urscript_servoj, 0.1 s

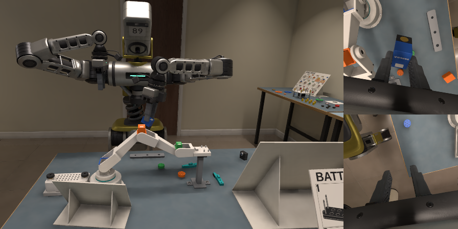R joints 113 49 -65 140 -47 104 13, 208 -161 327, 0 0 -100, 100 -6 0, 35. L joints 104 31 -91 108 -75 81 -45, 394 46 239, 1 -19 -98, -86 51 -10, 29. Torso joints 473. Base. Camera 1268 3 513, -95 14 -28, 14 99 4
servoj([1.9702, 0.8612, -1.1299, 2.4399, -0.8165, 1.8092, 0.2241]) # right
rq_move(174) # right
servoj([1.8123, 0.5483, -1.5959, 1.8818, -1.3039, 1.4159, -0.7825]) # left
rq_move(187) # left
set_torso([0.473])
set_base([0.000, 0.000, 0.0000])

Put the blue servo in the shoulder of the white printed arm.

servoj([1.9714, 0.8618, -1.1285, 2.4385, -0.8145, 1.8097, 0.2235]) # right
servoj([1.8262, 0.3224, -1.5954, 1.7093, -1.3820, 1.4336, -1.0594]) # left
rq_move(210) # left
set_base([0.000, 0.000, -0.0001])
